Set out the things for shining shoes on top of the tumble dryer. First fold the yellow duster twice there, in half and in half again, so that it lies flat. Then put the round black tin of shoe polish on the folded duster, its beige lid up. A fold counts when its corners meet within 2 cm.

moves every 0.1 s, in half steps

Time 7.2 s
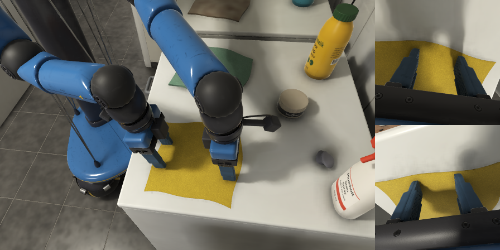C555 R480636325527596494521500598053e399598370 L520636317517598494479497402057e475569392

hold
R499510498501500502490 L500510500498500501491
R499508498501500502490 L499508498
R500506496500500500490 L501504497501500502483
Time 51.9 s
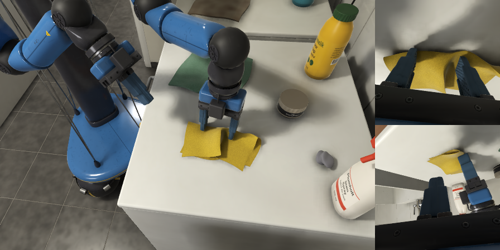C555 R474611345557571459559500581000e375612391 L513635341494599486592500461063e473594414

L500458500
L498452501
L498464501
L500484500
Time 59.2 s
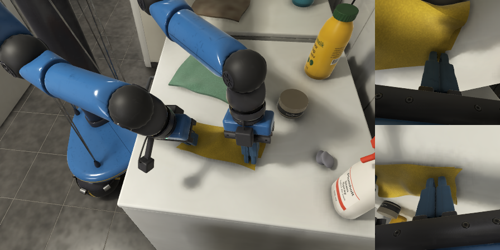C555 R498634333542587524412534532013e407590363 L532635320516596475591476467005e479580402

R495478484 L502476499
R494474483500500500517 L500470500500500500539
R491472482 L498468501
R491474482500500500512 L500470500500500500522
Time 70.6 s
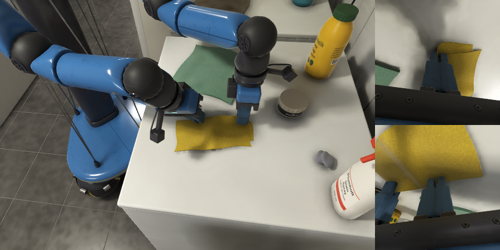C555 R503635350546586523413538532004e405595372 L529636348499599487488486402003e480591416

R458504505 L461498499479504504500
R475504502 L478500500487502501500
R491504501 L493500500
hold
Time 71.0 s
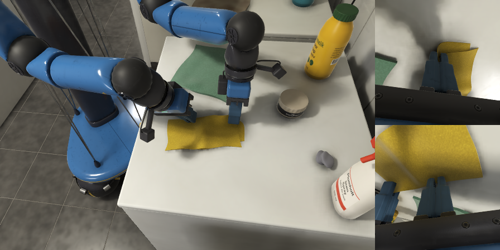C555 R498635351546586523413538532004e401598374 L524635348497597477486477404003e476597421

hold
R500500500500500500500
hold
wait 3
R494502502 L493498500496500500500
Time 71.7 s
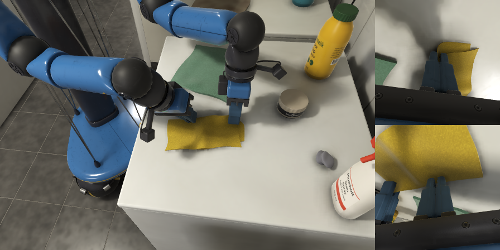C555 R498635351546586523413538532004e401598374 L524636348497597476486476404003e476597421

R485504502 L486498500491502501500
R470504505 L471498499485502502500
R459504507 L461498499482504505500
R455504507 L457498499479504504500
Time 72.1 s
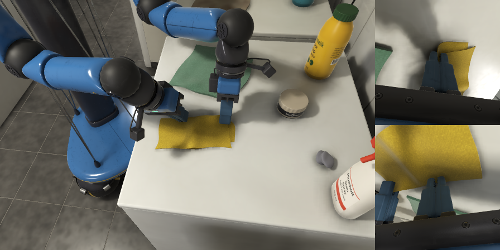C555 R491635352546586523413538532004e396602375 L517635347495594465485465408003e472601426

R455504507 L457498499477504505500
R458504508 L457500499477504505500
R458504508 L458500498477504505500
R455504507 L457498496477504505500
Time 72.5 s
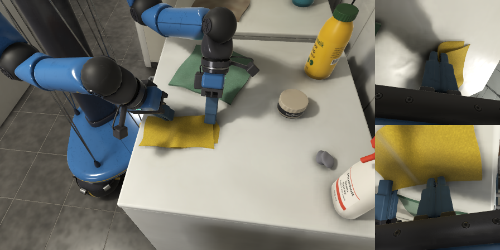C555 R482635353546586523413538532004e389606378 L508635347490586450484449416003e465607434

R455504507501500502500 L456498497477504505500
R455504507 L456498497477504505500
R457504506 L458498498479504504500
R467504507 L468498499483502504500
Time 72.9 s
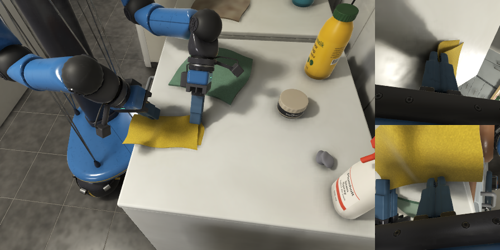C555 R473635354546586523413538532004e382609381 L499635347487578438483437424003e458611442

R479504504 L478500500489502502500
R489504502
L497502499498500501500
hold
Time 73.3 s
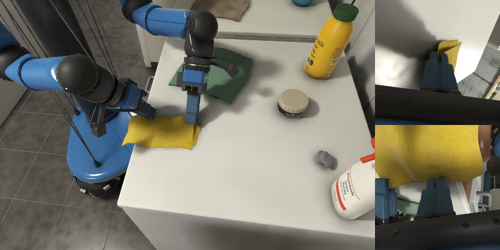C555 R471635355546586523413538532004e380610382 L497635347486574434484433428003e456612445

L500500500
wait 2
L501498502500500500506
L502494506500500500508
L502490511
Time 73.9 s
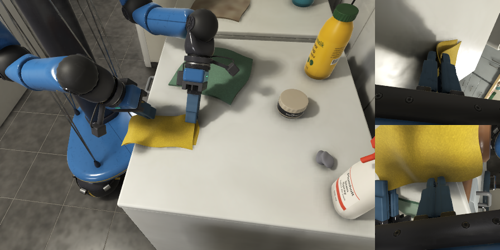C555 R471635355546586523413538532004e380610382 L497634347486574434484433428011e456612445

L504488514
L505486516
L504486514500500500497
L502482511
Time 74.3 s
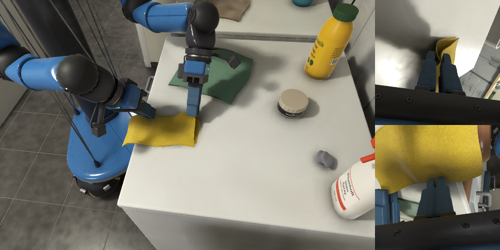C555 R471635355546586523413538532004e380610382 L498631351486574434484433428011e456612446

L500476504500500500490
L499474498
L498476494
L500486496500500500507
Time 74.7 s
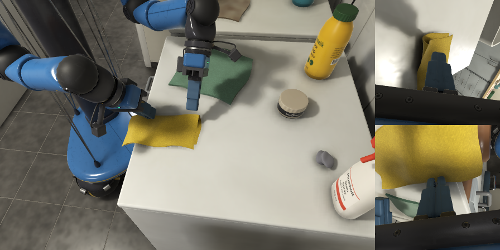C555 R471635355546586523413538532004e380610382 L497625350486574434484433428000e457611445

hold
L500500500
hold
hold
hold
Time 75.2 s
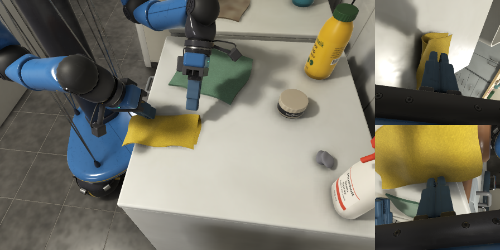C555 R471635355546586523413538532004e380610382 L497625350486574434484433428004e457611445

L496510486
L493522471
L493530467
L493532471
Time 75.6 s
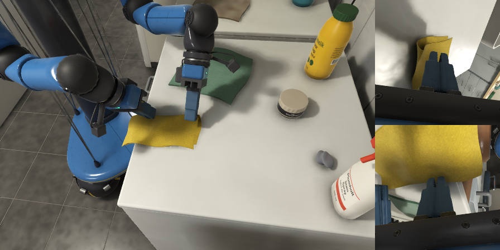C555 R471635355546586523413538532004e380610382 L496631345486574434484433428004e457611443

L498528485
L500524500
L502516511
L504504514500500500500
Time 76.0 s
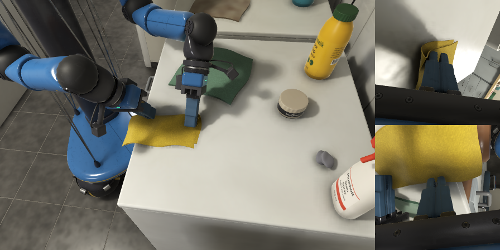C555 R471635355546586523413538532004e380610382 L496635345486574434484433428004e456611443

L505502516
L504502514
L503504512
L503504512
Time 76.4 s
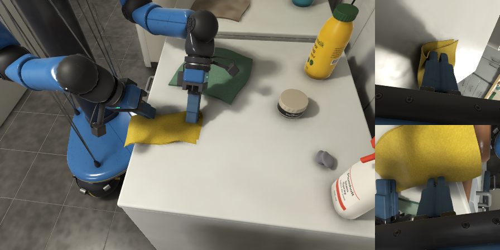C555 R471635355546586523413538532004e380610382 L497635347486574434484433428003e456612445

R500504500500500500497
L499504503
hold
R499504498501500502509 L500504500
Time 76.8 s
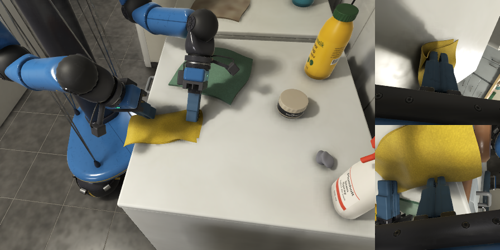C555 R470635355546586523413538532001e379610382 L497635348486574434484432428003e455612446

hold
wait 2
R500504500
hold
hold
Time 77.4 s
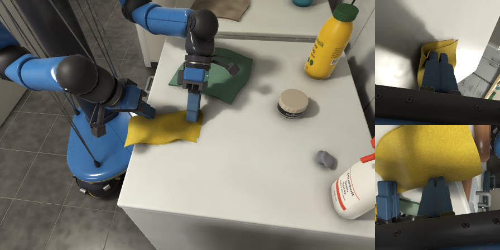C555 R470635355546586523413537532002e380610382 L497635348486574434484432428003e455612446

L503490505
L508474512
L510466515
L509470518
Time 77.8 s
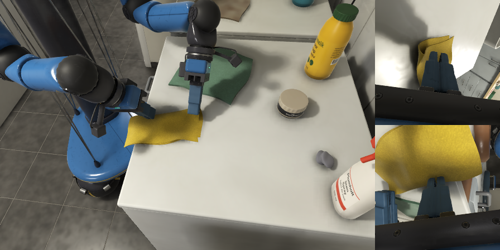C555 R470635355546586523413537532003e380610382 L499630351486574434484433428004e456612446

L506482510
L504494502
hold
hold
L503506505
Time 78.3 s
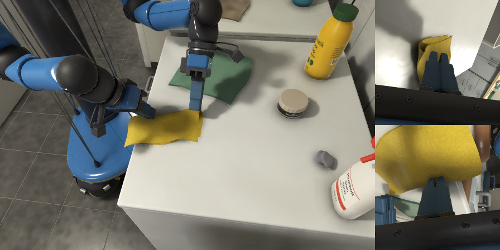C555 R470635355546586523413537532003e380610382 L499628352486574434484433428004e456612446

L506512510
L506514513
L505512511
L504512510
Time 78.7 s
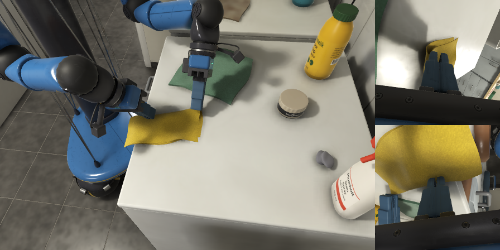C555 R470635355546586523413537532003e380610382 L500631355486574434484433428004e456612447

L504512510
L504512510
L503512508
L502512506
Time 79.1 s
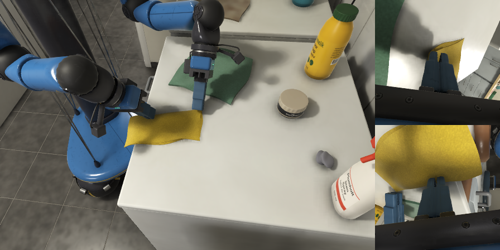C555 R470635355546586523413537532003e380610382 L501633357486574434484433428004e455612449

L502512506
hold
hold
hold
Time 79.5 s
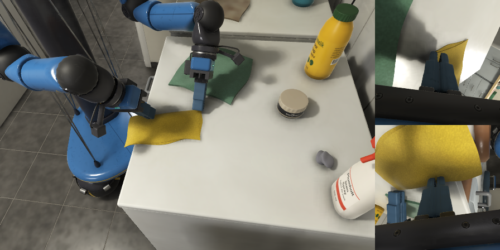C555 R470635355546586523413537532003e380610382 L501635358486574434484433428004e454613450

R496482500499500498500 L500490500
R487462499497502495510 L501480494
R474462493489502486500 L501482483
R462476489482502476518 L501492471
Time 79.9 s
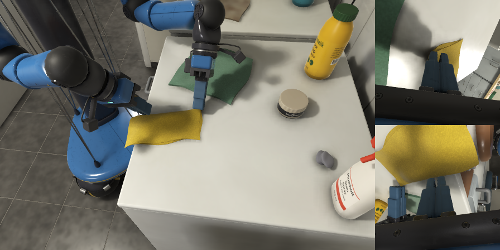C555 R467629354550584519415543531011e376611383 L502632356486574434484433428004e456612448

R455486486478504469500 L499502477
R454490484476504466510 L499510487
R457494485476504466500 L498514494
R460500485477504467511 L501514497
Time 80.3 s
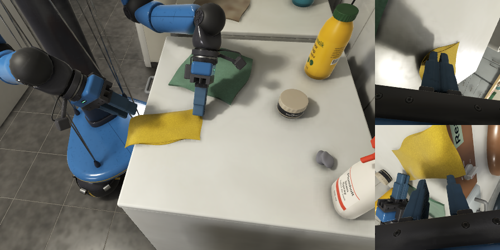C555 R458627351570571504430567524031e359614395 L501634352486574434484433428004e457612446

R464510488475504468500 L501510502
R466520488476504466512 L501504502
R469528489477506467500
R474536488479506471500
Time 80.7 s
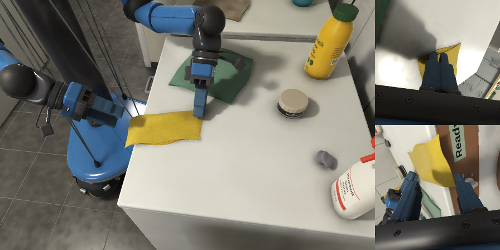C555 R450630348585551491450586512054e344613409 L502635352486574434484433428003e456612446

R487542491485504481500
R498540494492502491500
R503524498
R502508499
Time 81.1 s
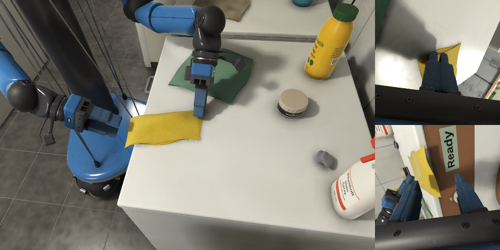C555 R448638347590542486458591506054e340612413 L502635352486574434484433428003e456612446

hold
R500500500
R504500500
R522500500
R540500500500500500497
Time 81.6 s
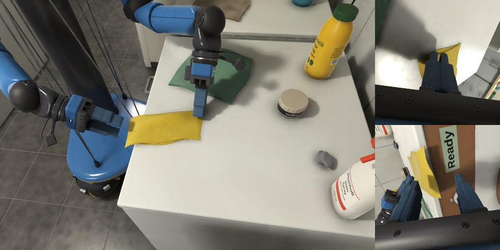C555 R450638347589542486458591506054e341612411 L502635352486574434484433428003e456612446

R548500500
R547500499
R541500497
R533498496500500500488
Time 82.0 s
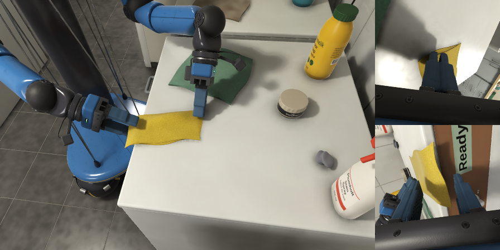C555 R460638347590542486458591506051e346614405 L502635352486574434484433428003e456612446

R517496496
R502494499500500500490
R496494500
R494494502500500500490
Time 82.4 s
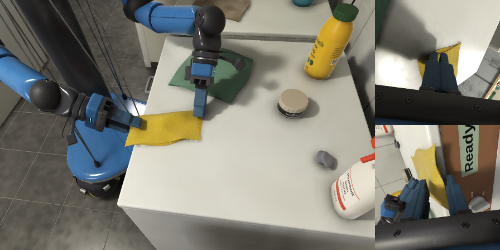C555 R462637346590542486458591506030e347614404 L502635352486574434484433428003e456612446

R496494500
R497494499500500500490
R497496499
R498498501500500500495
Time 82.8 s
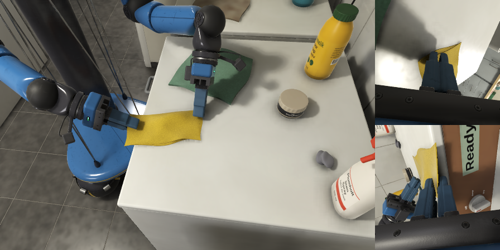C555 R461636346590542486458591506010e346614405 L502635352486574434484433428003e456612446

R498498501500500500491
R498498501
hold
R500498500
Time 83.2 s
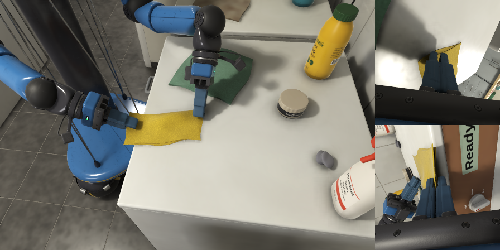C555 R461636347590542486458591506006e346614405 L502635352486574434484433428003e456612446

hold
hold
hold
R506482501498496511500
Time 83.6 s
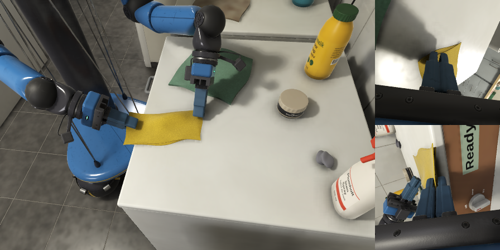C555 R461635347589543486457590506006e346614405 L502635352486574434484433428003e456612446

R510466501496490524500
R514462500496490531500
R518464498498492534500
R521466499500494538500
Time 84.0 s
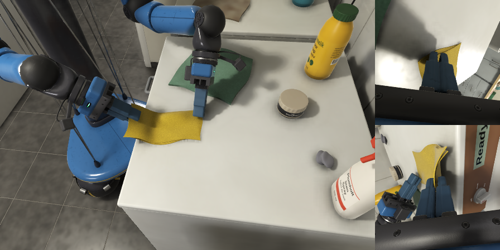C555 R464627347577562490437578500006e355615398 L502635352486574434484433428003e456612446

R522470500502494537500
R527472502502494537500
R532476501502494537500
R536478501502496537500
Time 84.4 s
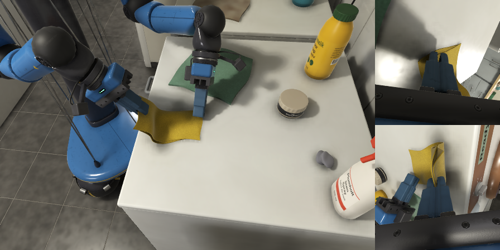C555 R469622347561579493420561498003e373612387 L502635352486574434484433428003e456612446

R539482501503496534500
R543486501502494529500
R546492501503494527500
R549500502502496522500
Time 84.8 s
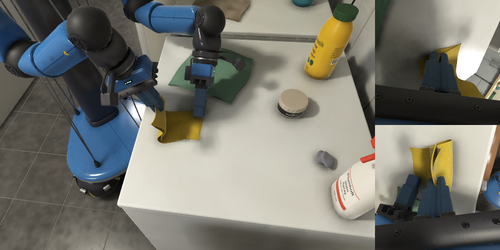C555 R480619347539592497408538495003e392605379 L502635352486574434484433428003e456612446

R549506502502496518500
R543512501499496513500
R537516502499496510500
R520512501
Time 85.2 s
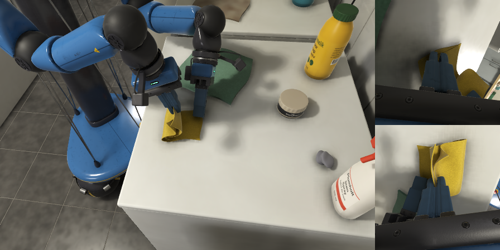C555 R489622348529596498405529493003e403598377 L502635352486574434484433428003e456612446

hold
R500500500
hold
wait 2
R502498499
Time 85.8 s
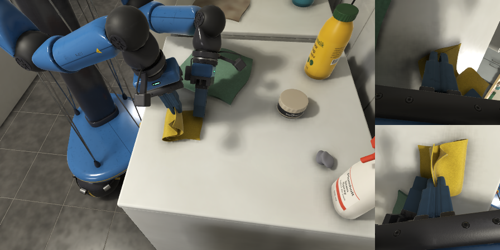C555 R489622348530595498405530493003e404598377 L502635352486574434484433428003e456612446

hold
R502500499
hold
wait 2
L508490509
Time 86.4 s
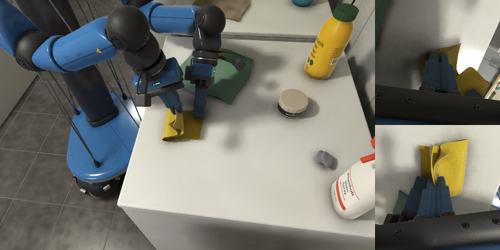C555 R489622348530595498405530493003e404597377 L502635352485574434484433428004e456612446

R502502499499500503500 L519476519
R507506500498500508500 L537466531
R511512502497498514500 L549466543
R513516501494498520500 L555466548
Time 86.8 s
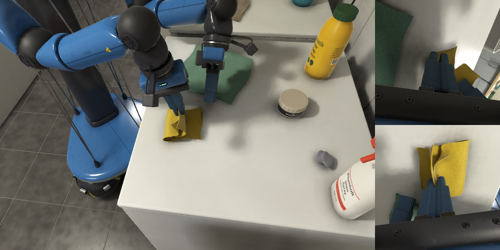C555 R491624348522597497403522492003e407595377 L510628360486574434484433428004e460611446

R514516500493500523500 L556466550
R514516500493498526500 L556468550
R512518500493498526500 L552468545
R510518501492498524500 L543474537
